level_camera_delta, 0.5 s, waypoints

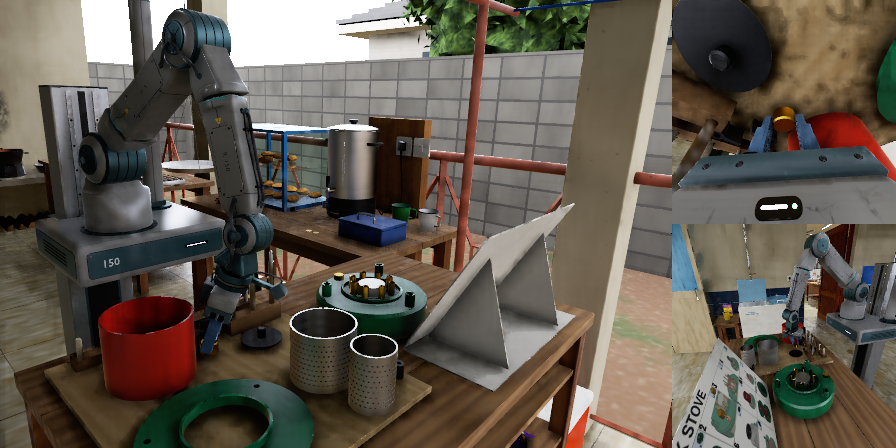R -225 442 793, -34 94 -1, 2 0 -100, 33. Camera 1279, 1 26 97, 100 -2 0

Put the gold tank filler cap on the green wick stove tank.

R500464500500500500494
